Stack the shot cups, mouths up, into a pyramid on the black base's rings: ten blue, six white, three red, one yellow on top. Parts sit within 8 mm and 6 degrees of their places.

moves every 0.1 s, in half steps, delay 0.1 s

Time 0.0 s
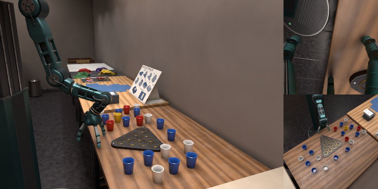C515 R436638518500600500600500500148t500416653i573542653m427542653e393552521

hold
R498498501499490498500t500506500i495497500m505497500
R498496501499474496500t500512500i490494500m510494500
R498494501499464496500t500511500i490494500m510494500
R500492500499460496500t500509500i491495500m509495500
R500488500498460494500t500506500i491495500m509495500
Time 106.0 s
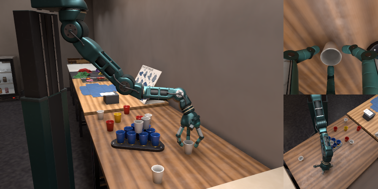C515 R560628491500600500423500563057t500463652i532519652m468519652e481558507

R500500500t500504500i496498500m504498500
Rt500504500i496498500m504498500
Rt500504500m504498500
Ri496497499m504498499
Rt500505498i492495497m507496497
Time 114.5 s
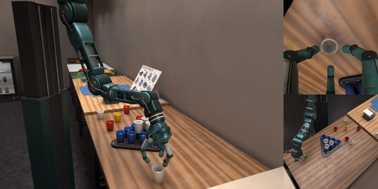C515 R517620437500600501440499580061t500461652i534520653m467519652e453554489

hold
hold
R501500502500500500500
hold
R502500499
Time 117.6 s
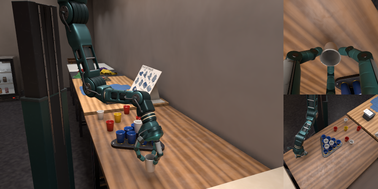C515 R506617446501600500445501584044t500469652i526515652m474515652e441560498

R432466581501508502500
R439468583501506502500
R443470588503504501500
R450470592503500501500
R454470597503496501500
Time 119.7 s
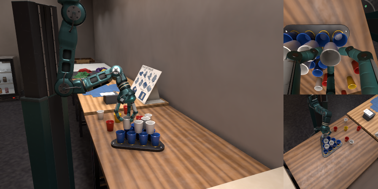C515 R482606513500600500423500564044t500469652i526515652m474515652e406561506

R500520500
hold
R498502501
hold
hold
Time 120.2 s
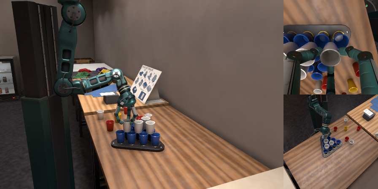C515 R481609514500600500423500564044t500469652i526515652m474515652e405561506

hold
Rt500503499i496498499m504497499
Rt500499500i499500500m501500500
Ri501500500m499500500
Rt500498500i501501500m498501500
Rt500498500i502501500m498501500
Rt500497500i502501500m498501500
Rt500498500i502501500m498501500
Ri502501500m498501500
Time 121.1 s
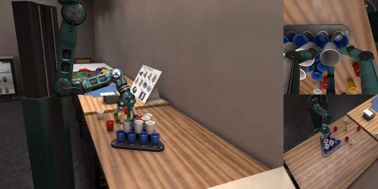C515 R481609514500600500423500563051t500465652i529517652m471517652e405561506

R500498500i502501500
R500494500
R502484499
R502472499
R497456505500498500500
R489436516500494500500m499500500
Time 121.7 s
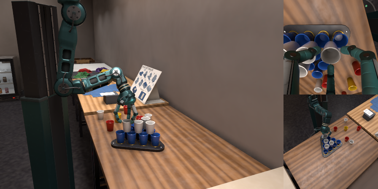C515 R481605513500600500423500563053t500465652i530518652m470518652e406561506

R477440539500488500500
R461466568500480500500
R448492586501472502500
R445504594501468502500
R445510594501466502500
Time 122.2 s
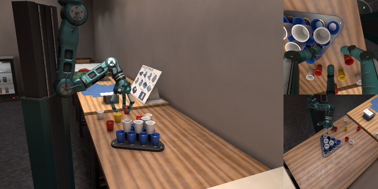C515 R473595528501600500413501550054t500465652i530518652m469518652e408561499

R445514594501464502500
R445516594503464501500
R445516596503466501500
R445518594501468502500
R445518594501472502500
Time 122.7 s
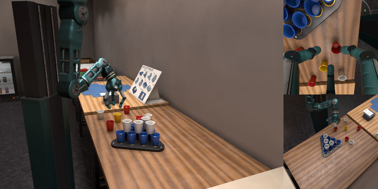C515 R459599552501600500402501522054t500465652i530518652m469518652e418562499

R445520594503476501500
R447520595503480501500
R447524593501484502500
R447526593501488502500
R448530591501492502500
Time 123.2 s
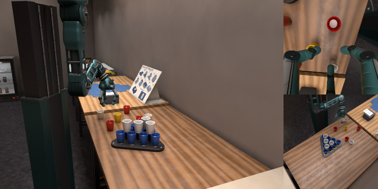C515 R445604575501600499400501503054t500465652i530518652m469518652e423563514

R448534591503494501500
R452542583
R455550576
R464554558
R478550537
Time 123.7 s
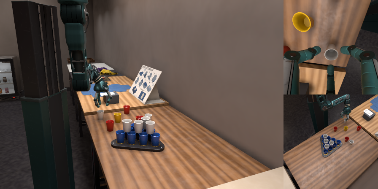C515 R432615597501600500400501500054t500465652i530518652m469518652e420560532

R490536516
R497518503
R500504500
hold
hold
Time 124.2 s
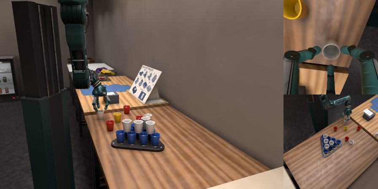C515 R430621600500600500400500500054t500465652i530518652m469518652e420559534

R500516500t500496500i503502500m497502500
R500530500
R500530500t500497500m498501500
R500522500
hold
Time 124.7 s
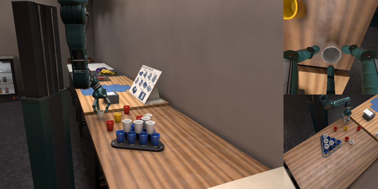C515 R430626600500600500400500500061t500461652i533519652m466519652e420559535

R499504498
hold
hold
Rt500505500i496498500m504498500
hold
Rt500505500i496498500m504498500
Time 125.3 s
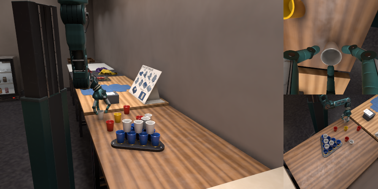C515 R430627600500600500400500500055t500465652i531518652m469518652e420559535

Rt500505500i496498500m504498500
Rt500504500i496498500m504498500
Rt500502499i497498499m503498499
Rt500505499i493496498m507496498
Rt500507498i490494497m509495497
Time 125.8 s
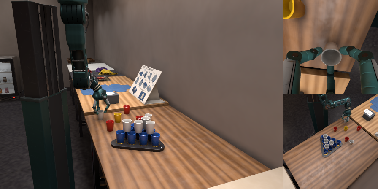C515 R430627600500600500400500500046t500469652i527516652m473515652e420559535

R500490500
R502472499t500507498m508495497
R509452489i491495497
R524436471500502500500
R541434451500506500500
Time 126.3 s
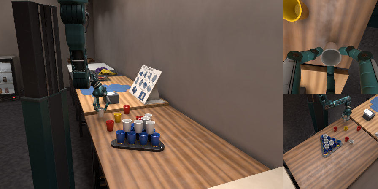C515 R432619598500600501400500500044t500470652i527515652m474515652e421560531

R554442434498508501500
R561454423498510501500
R566464419500512500500
R566470419499516498500
R565474417497518499500
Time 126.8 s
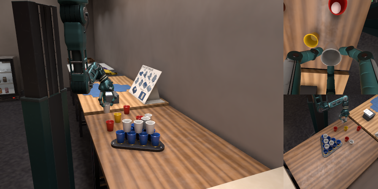C515 R448607579500600501401500510044t500470652i527515652m474515652e423563516

R567478417497522499500
R567482417500524500500
R569482416500526500500
R569484416499528498500
R570486418497530499500
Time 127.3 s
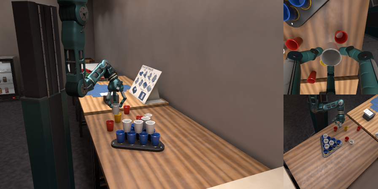C515 R465602557499600501405499531044t500470652i527515652m474515652e420562506

R569488416497530499500
R570490418499530498500
R569494416499530498500
R570500418497528499500
R568508419497526499500
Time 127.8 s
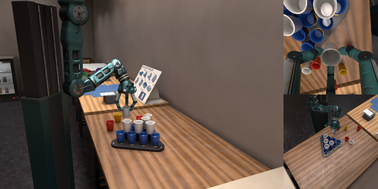C515 R482600536499600501416498555044t500470652i527515652m474515652e418562508

R558518433497520497500
R540528455499512496500
R522526478499506498500
R508516491
R502504499
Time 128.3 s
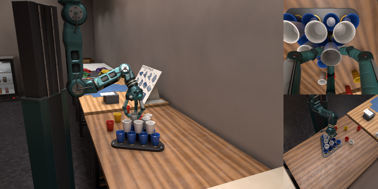C515 R491605525500600501422499563044t500470652i527515652m474515652e419563510

R501500502497500499500
R501500502
hold
hold
R502512499
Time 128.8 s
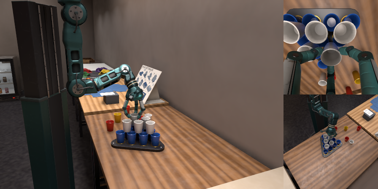C515 R491605526500600500422500563044t500470652i527515652m474515652e419563510

R502522499
R502522499
R500514500
hold
R500502500
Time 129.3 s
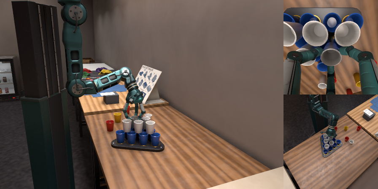C515 R492609526500600500422500563044t500470652i527515652m474515652e419563509

hold
Ri491494497m507495498
Rt500505498i493495497m505496498
Rt500502499i498498499m502499499
Rt500499500i501500500m499500500
Rt500499500i501501500
Rt500498500i502501500m499501500
Rt500497500i502501500m498501500
Rt500497500i502501500m497502500
Rm498501500
Rt500498500i501501500
R500496500m499501500
R500490500
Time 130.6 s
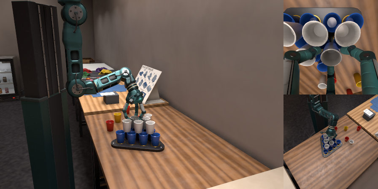C515 R492609525500600500422500563053t500465652i530517652m470517652e419563509

R500476500
R501464502
R506450511500494500500
R510448524500486500500
R517470545501474502500
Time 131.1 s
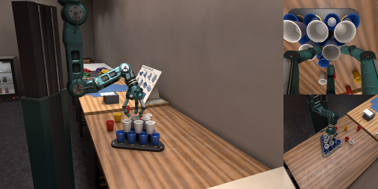C515 R492600527501600500421500561054t500464652i531518652m469518652e422563511

R523498564501466502500
R526518573500464500500
R528522577500462500500
R528526579502462499500
R529528583502462499500
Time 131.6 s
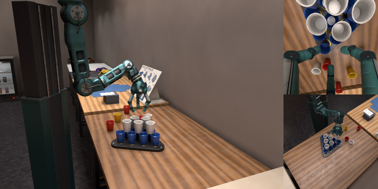C515 R498601544499600499406500535054t500464652i531518652m469518652e430562516

R531530587502462499500
R534532590502462499500
R535536594502464499500
R536540596502464499500
R533544594502466499500
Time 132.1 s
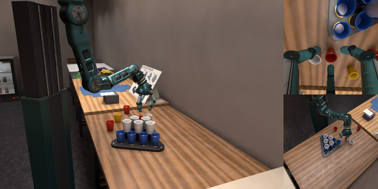C515 R507610567499600499400499502054t500464652i531518652m469518652e440559526

R530546585502470499500
R523546562502478499500
R515540539501486497500
R508524516
R501508504502498499500
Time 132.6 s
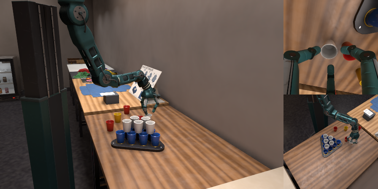C515 R512621584500600499402500482054t500464652i531518652m469518652e448555535

hold
R499500498
R502502499t500497500i503502500m497502500
R502516499
R500530500
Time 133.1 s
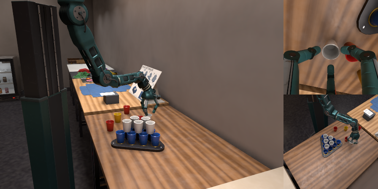C515 R513622584500600500402500481057t500463652i532518652m468519652e448555535

R500532500
R500522500
R500510500
hold
hold
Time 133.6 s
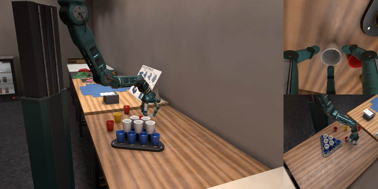C515 R513627584499600500402499481061t500461652i534519652m466520652e449555536

Rt500502500i498499500m502499500
Rt500504500i496498500m506496500
Rm505497500
Rt500504500i496498500
Rt500504500i496498500m503498500
Rt500504500i496498500m503498500
